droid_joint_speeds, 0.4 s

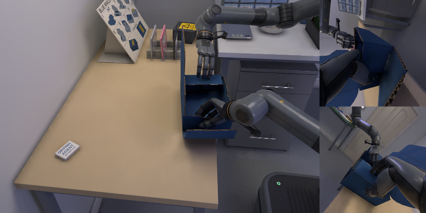R joints 35 40 -26 84 104 -75 -75, 579 -109 87, 6 38 -92, -13 92 37, 48, tips 17 14 123, 26 78 125, 6 80 125, -16 80 121. L joints 9 39 -31 114 43 -43 -64, 576 129 37, 69 3 -72, -4 100 0, 0, tips 17 -38 122, 24 -52 124, 6 -50 124, -13 -49 121. Torso joints 677. Base. Camera 587 866 699, 15 -76 -63, -99 -17 -3

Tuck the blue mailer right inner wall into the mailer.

[-0.01, -0.02, -0.01, -0.02, -0.01, 0.01, -0.03, 0.49, 0.000, 0.000, 0.000, 0.000, 0.005, -0.001, 0.000, 0.000, 0.000, 0.000, 0.000, 0.000, 0.00, 0.00, 0.00, 0.00, 0.00, 0.00, 0.00, 1.00, 0.000, 0.000, 0.000, 0.000, 0.000, 0.000, 0.000, 0.000, 0.000, 0.000, 0.000, 0.000, 0.000, 0.000, 0.000, 0.000]
